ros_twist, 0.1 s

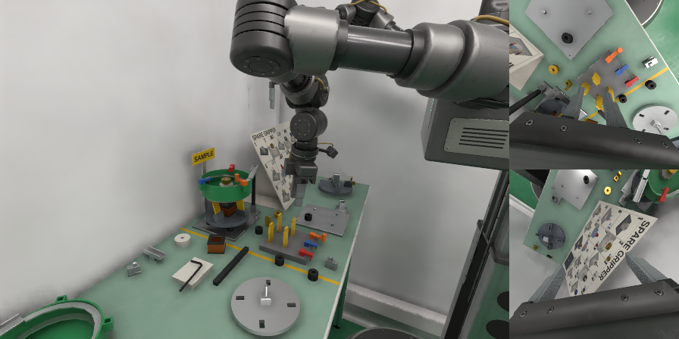R 576 -75 362, 0 0 -100, 64 77 0, 110. L 408 219 139, 11 -6 -99, -58 81 -11, 35. Base. Camera 183 844 442, 47 -82 -32, -86 -50 1

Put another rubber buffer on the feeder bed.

right_twist: {linear: {x: 0.000, y: 0.003, z: -0.002}, angular: {x: 0.00, y: 0.00, z: 0.00}}
right_gripper: {position: 0.110}
left_twist: {linear: {x: -0.011, y: 0.183, z: -0.013}, angular: {x: -0.02, y: 0.22, z: 1.59}}
left_gripper: {position: 0.035}
cmd_vel: {linear: {x: 0.000, y: 0.000}, angular: {z: 0.00}}
